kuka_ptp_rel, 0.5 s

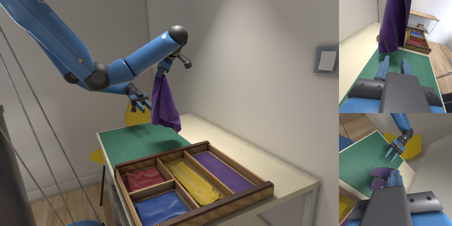R joints 2 28 89 53 -113 -127, 566 -69 1144, -8 74 -67, 54 59 60, 2. L joints 9 17 56 71 -86 -107, 537 73 950, 11 -94 -33, -99 -12 0, 34. Torso joints 822. Base. Camera 195 -1021 1286, 37 88 -31, 91 -41 -7

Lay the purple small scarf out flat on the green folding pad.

R: PTP_REL {A1 -0.02, A2 -0.02, A3 0.06, A4 0.00, A5 -0.01, A6 0.03}
R: GRIP(4.8)
L: PTP_REL {A1 -3.44, A2 4.68, A3 -6.01, A4 -3.31, A5 -3.72, A6 -2.79}
